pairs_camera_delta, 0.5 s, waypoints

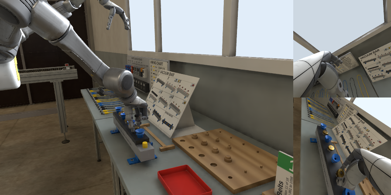R -42 117 866, 5 97 23, 46 -23 86, 11, tips 15 31 134, 17 70 135, 7 47 77, -11 44 69. L -163 -405 1278, 4 97 24, -84 17 -51, 104, tips 9 10 133, 25 -112 135, 6 -113 135, -11 -113 131. Camera 415, -5 -97 -24

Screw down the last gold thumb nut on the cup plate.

R: position x=-1 y=-1 z=+1 rotation rx=+1.1 ry=+13.5 rz=+3.3 grip=-11 thumb thumb_x=+1 thumb_y=+11 thumb_z=-2 index index_x=+1 index_y=-13 index_z=-3 middle middle_x=+0 middle_y=+0 middle_z=-6 ring ring_x=+0 ring_y=+1 ring_z=-6 | L: position x=+0 y=+0 z=-1
